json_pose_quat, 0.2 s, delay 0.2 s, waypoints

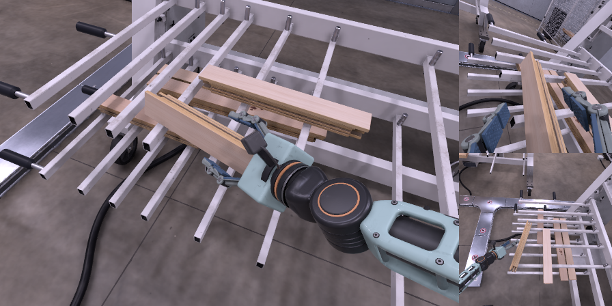R 393 588 339, 55 73 -41, 74 -20 64, 90. Camera 27 466 744, 63 19 -75, 36 -93 7
{"arm": {"position": [0.393, 0.588, 0.339], "rotation": [0.042, -0.553, -0.631, -0.542], "gripper": 0.090}}

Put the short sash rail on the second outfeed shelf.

{"arm": {"position": [0.388, 0.586, 0.319], "rotation": [-0.076, -0.483, -0.646, -0.586]}}
